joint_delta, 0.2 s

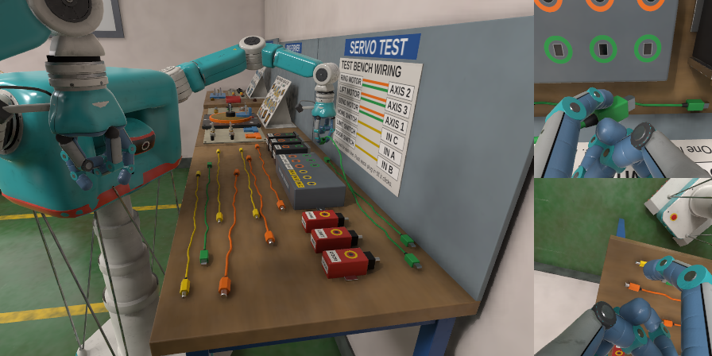R joints 78 76 -42 116 -70 110 153, 377 -302 1087, 0 0 -100, 0 100 0, 0, tips 0 26 79, 32 0 123, 0 32 123, 15 0 92. L joints 102 79 -110 80 112 -76 -1, 503 483 967, 0 3 -100, -97 25 1, 0, tips 0 -25 80, 21 0 126, 0 -17 127, 15 0 95. Torso joints 407. Base. Camera 721 -563 1256, -35 85 -39, 93 38 0

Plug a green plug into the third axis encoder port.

Rt500497505i500500500m500500500r503500492 L480530525517539537474500t500501504i490500497m500513495r504500492 B500500500
